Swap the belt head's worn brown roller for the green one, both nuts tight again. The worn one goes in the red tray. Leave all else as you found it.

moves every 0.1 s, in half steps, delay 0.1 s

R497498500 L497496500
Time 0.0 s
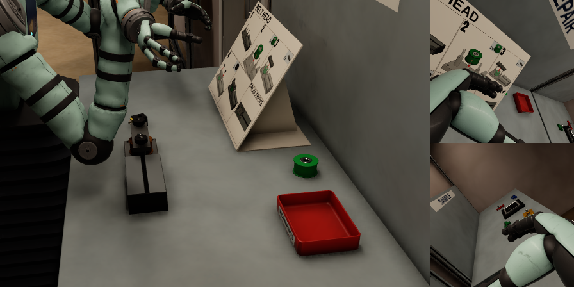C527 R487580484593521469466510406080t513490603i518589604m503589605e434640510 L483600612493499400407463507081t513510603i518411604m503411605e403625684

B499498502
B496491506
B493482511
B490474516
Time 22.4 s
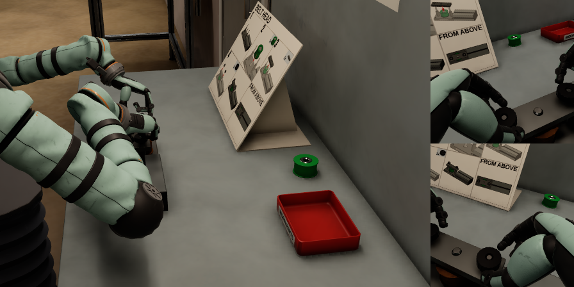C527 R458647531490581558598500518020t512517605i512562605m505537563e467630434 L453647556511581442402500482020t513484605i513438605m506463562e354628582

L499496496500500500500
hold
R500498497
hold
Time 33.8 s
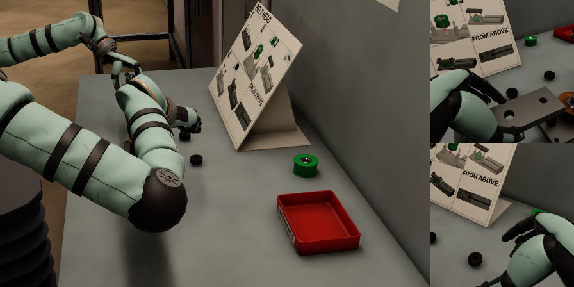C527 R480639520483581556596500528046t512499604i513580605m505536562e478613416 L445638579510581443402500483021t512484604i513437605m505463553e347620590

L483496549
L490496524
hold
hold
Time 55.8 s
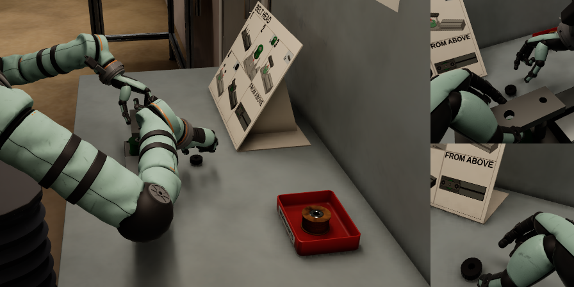C527 R490654529489580559598500518027t513512605i513567605m505536563e472624424 L455642545510581443402500482021t513484604i513437605m505463553e358627582

L499496498
hold
L499498498
L497502500
L497506500
L497508500
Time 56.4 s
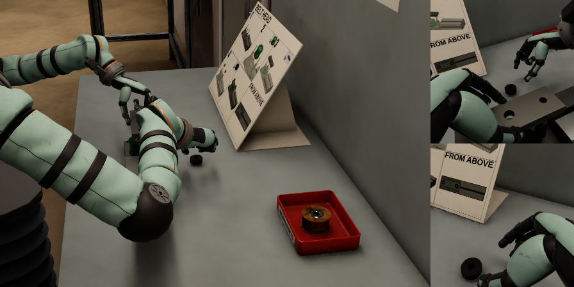C527 R490654529489580559598500518027t513512605i513567605m505536563e472624424 L455643545510581443402500482021t513484604i513437605m505463553e358628582

L499508498
L499506498
L499506498
L499506498
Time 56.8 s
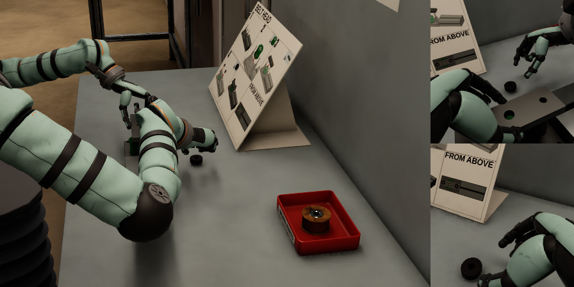C527 R490654529489580559598500518027t513512605i513567605m505536563e472624424 L455646545510581443402500482021t513484604i513437605m505463553e357629581

L497508500
L497508500
L499508498
L499506498
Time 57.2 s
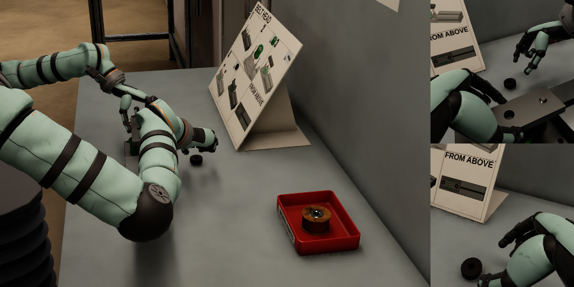C527 R490654529489580559598500518027t513512605i513567605m505536563e472624424 L455648545510581443402500482021t513484604i513437605m505463553e356630580

L499506498
L497506500
L497508500
L499508498
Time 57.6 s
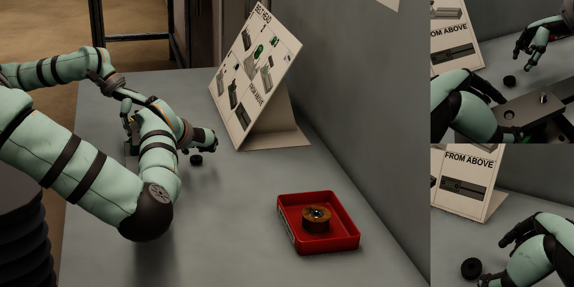C527 R490654529489580559598500518027t513512605i513567605m505536563e472624424 L455650545510581443402500482021t513484604i513437605m505463553e356631579

L499506498
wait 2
Lt502479495i502521495
Lt501492499i501508499
Lt500501500i500499500
Lt500501500i500499500
